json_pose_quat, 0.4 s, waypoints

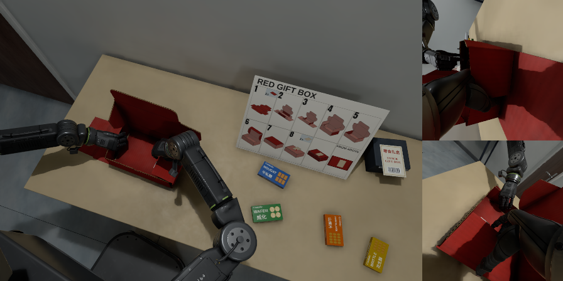R 497 5 95, 1 -8 -100, -10 99 -8, 55, tips 8 -12 102, 15 76 107, 5 35 76, -9 33 80, -18 34 76. L 497 215 23, 61 -2 -79, 3 100 0, 0, tips 12 -34 103, 17 -44 105, 4 -43 105, -10 -42 102, -23 -41 92. Base. Camera 287 -288 1027, 34 19 -92, 48 -88 0
{"right": {"position": [0.497, 0.005, 0.095], "rotation": [0.000, -0.050, 0.998, -0.042], "gripper": 0.055, "thumb": [0.008, -0.012, 0.102], "index": [0.015, 0.076, 0.107], "middle": [0.005, 0.035, 0.076], "ring": [-0.009, 0.033, 0.080], "little": [-0.018, 0.034, 0.076]}, "left": {"position": [0.497, 0.215, 0.023], "rotation": [0.324, 0.016, 0.946, -0.005], "gripper": 0.000, "thumb": [0.012, -0.034, 0.103], "index": [0.017, -0.044, 0.105], "middle": [0.004, -0.043, 0.105], "ring": [-0.010, -0.042, 0.102], "little": [-0.023, -0.041, 0.092]}, "base": [0.000, 0.000, 0.000]}

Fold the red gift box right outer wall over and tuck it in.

{"right": {"position": [0.501, -0.024, 0.093], "rotation": [-0.001, -0.050, 0.998, -0.043], "gripper": 0.062, "thumb": [0.012, -0.011, 0.103], "index": [0.013, 0.090, 0.104], "middle": [0.005, 0.036, 0.061], "ring": [-0.009, 0.033, 0.058], "little": [-0.018, 0.032, 0.051]}, "left": {"position": [0.497, 0.215, 0.019], "rotation": [0.322, 0.015, 0.947, -0.006], "thumb": [0.016, -0.062, 0.088], "index": [0.016, -0.028, 0.097], "middle": [0.004, -0.035, 0.101], "ring": [-0.010, -0.040, 0.101], "little": [-0.022, -0.039, 0.091]}}
